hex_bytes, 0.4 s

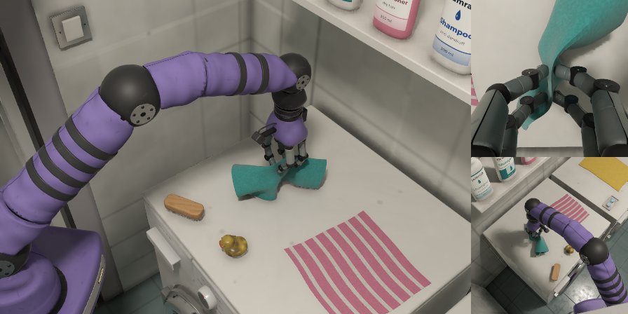R 95 845 829, -1 100 1, -62 -2 78, 4, tips 18 -7 147, 18 13 147, -18 9 147, -18 -10 147. Camera 941, -1 71 71, 100 2 0

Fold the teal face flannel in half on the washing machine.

7F15B89DD4E780D7EEFFF800800800800800800800800800800800800
